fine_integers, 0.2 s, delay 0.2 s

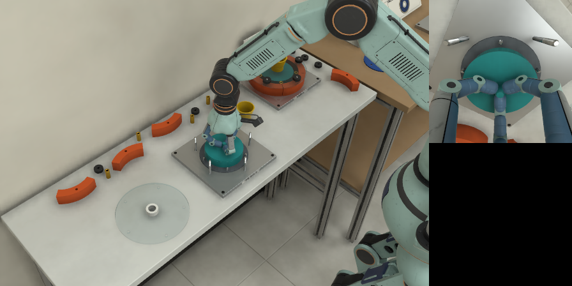R 496 213 881, 0 0 -100, 5 100 0, 9, tips 0 -13 132, 11 6 132, -11 6 132. Base. Camera -85 1023 1932, 42 -55 -72, -79 -61 1
49607,21251,88100,781,31396,-19,894,0,-1282,13181,1073,565,13182,-1109,569,13157,0,0,0

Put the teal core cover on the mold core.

49607,21251,88100,780,31402,-21,1156,0,-1500,13200,1298,608,13201,-1337,679,13179,1,0,0
